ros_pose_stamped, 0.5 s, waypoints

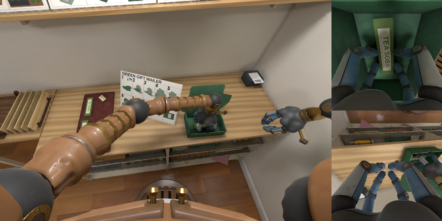R 485 -563 195, 22 28 -93, 56 75 36, 18, tips 0 -19 179, 18 0 178, 0 19 178, -19 0 179. L 568 -249 23, 0 0 -100, -63 -78 0, 57, tips 0 39 177, 41 -7 177, 6 -38 177, -37 6 176. Base. Head 1 57. Camera 106 -5 923, 54 1 -84, 2 -100 0
right_pose: {position: {x: 0.4850, y: -0.5628, z: 0.1946}, orientation: {x: 0.309, y: 0.933, z: 0.172, w: 0.059}}
right_gripper: {position: 0.0183}
right_thumb: {thumb_x: 0.0000, thumb_y: -0.0192, thumb_z: 0.1792}
right_index: {index_x: 0.0184, index_y: -0.0001, index_z: 0.1783}
right_middle: {middle_x: 0.0001, middle_y: 0.0187, middle_z: 0.1784}
right_ring: {ring_x: -0.0189, ring_y: 0.0001, ring_z: 0.1791}
left_pose: {position: {x: 0.5682, y: -0.2494, z: 0.0235}, orientation: {x: 0.943, y: -0.334, z: -0.001, w: 0.000}}
left_gripper: {position: 0.0574}
left_thumb: {thumb_x: 0.0000, thumb_y: 0.0390, thumb_z: 0.1775}
left_index: {index_x: 0.0411, index_y: -0.0069, index_z: 0.1775}
left_middle: {middle_x: 0.0060, middle_y: -0.0380, middle_z: 0.1769}
left_ring: {ring_x: -0.0373, ring_y: 0.0064, ring_z: 0.1765}
base: {forward: 0.0000, left: 0.0000, turn_left: 0.000}
head: {pan: 0.020, tilt: 0.999}

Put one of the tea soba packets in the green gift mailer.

right_pose: {position: {x: 0.4849, y: -0.5626, z: 0.1947}, orientation: {x: 0.309, y: 0.933, z: 0.172, w: 0.059}}
right_gripper: {position: 0.0187}
right_index: {index_x: 0.0187, index_y: -0.0001, index_z: 0.1785}
right_middle: {middle_x: 0.0001, middle_y: 0.0190, middle_z: 0.1786}
right_ring: {ring_x: -0.0192, ring_y: -0.0004, ring_z: 0.1791}
left_pose: {position: {x: 0.5682, y: -0.2494, z: 0.0237}, orientation: {x: 0.943, y: -0.334, z: -0.001, w: 0.000}}
left_gripper: {position: 0.0919}
left_thumb: {thumb_x: 0.0000, thumb_y: 0.0558, thumb_z: 0.1785}
left_index: {index_x: 0.0563, index_y: -0.0008, index_z: 0.1786}
left_middle: {middle_x: 0.0007, middle_y: -0.0557, middle_z: 0.1781}
left_ring: {ring_x: -0.0560, ring_y: 0.0001, ring_z: 0.1787}
base: {forward: 0.0000, left: 0.0002, turn_left: 0.000}
